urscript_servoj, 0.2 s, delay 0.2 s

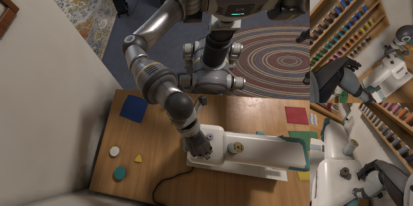R joints 112 38 -80 82 87 -64 4, 742 -119 285, 0 0 -100, 77 64 0, 31, tips 12 17 104, 20 60 105, 6 61 105, -8 33 55, -18 32 50. L joints 134 23 -59 93 77 -115 64, 585 48 547, 0 0 -100, -100 0 0, 81, tips 13 10 103, 18 -89 104, 3 -89 105, -11 -90 102, -24 -88 86. Torso joints 183. Camera 812 -173 828, -35 -21 -91, -15 98 -16
servoj([1.9554, 0.6683, -1.3952, 1.4332, 1.5106, -1.1109, 0.0758]) # right
rq_move(157) # right
set_thumb([0.012, 0.017, 0.104]) # right
set_index([0.020, 0.060, 0.105]) # right
set_middle([0.006, 0.061, 0.105]) # right
set_ring([-0.008, 0.033, 0.055]) # right
set_little([-0.018, 0.032, 0.050]) # right
servoj([2.3378, 0.3992, -1.0328, 1.6287, 1.3445, -2.0089, 1.1190]) # left
rq_move(0) # left
set_thumb([0.013, 0.010, 0.103]) # left
set_index([0.018, -0.089, 0.104]) # left
set_middle([0.003, -0.089, 0.105]) # left
set_ring([-0.011, -0.090, 0.102]) # left
set_little([-0.024, -0.088, 0.086]) # left
set_torso([0.183])

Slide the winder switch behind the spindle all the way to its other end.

servoj([1.9619, 0.6890, -1.3810, 1.4291, 1.5306, -1.1283, 0.0468]) # right
rq_move(153) # right
set_thumb([0.013, 0.018, 0.104]) # right
set_index([0.020, 0.062, 0.105]) # right
